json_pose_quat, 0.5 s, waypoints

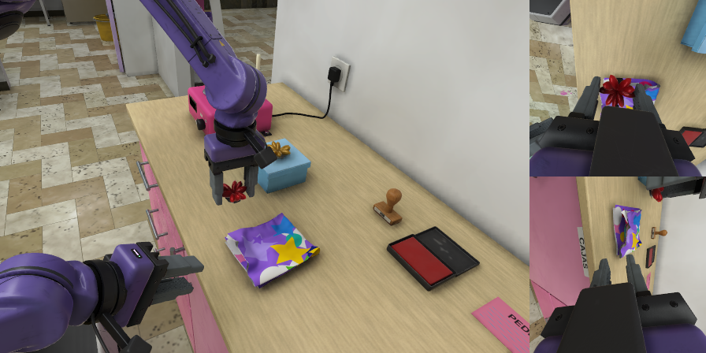R 581 21 87, 39 74 -55, 26 48 84, 28. L 579 213 99, -1 0 -100, 73 68 0, 54. Camera 759 -252 517, -20 77 -60, 95 30 7
{"right": {"position": [0.581, 0.021, 0.087], "rotation": [0.112, 0.215, 0.854, 0.461], "gripper": 0.028}, "left": {"position": [0.579, 0.213, 0.099], "rotation": [0.005, -0.398, -0.918, 0.000], "gripper": 0.054}}

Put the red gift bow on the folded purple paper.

{"right": {"rotation": [0.112, 0.213, 0.852, 0.465]}, "left": {"position": [0.628, 0.162, 0.055], "rotation": [-0.003, -0.392, -0.920, 0.002], "gripper": 0.053}}
